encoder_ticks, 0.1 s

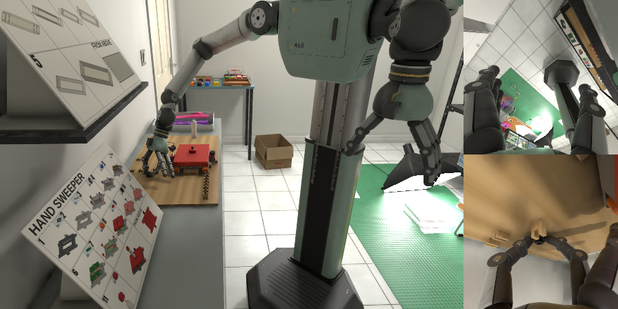R joints 2 73 -41 90 -21 -10 -16, 470 -492 832, 49 9 -87, -16 99 1, 21, tips 0 -23 147, 23 103 128, 0 16 147, -23 103 128. L joints -31 133 20 119 -56 23 -125, 455 359 1158, 0 0 -100, 0 -100 0, 126, tips 0 76 145, 23 -74 147, 0 -74 147, -23 -74 147. Torso joints 885. Base. Camera 1032 502 1400, -66 -63 -41, -69 72 0
2065,2873,1583,3076,1814,1929,1867,21,0,-23,147,23,103,128,0,16,147,-23,103,128,1698,3561,2279,3399,1408,2307,626,126,0,76,145,23,-74,147,0,-74,147,-23,-74,147,885,0,0,2048

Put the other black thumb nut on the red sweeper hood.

2065,2879,1585,3082,1810,1930,1873,6,0,-16,145,23,103,128,0,9,145,-23,103,128,1698,3561,2279,3399,1408,2307,626,126,0,76,145,23,-74,147,0,-74,147,-23,-74,147,885,0,0,2048
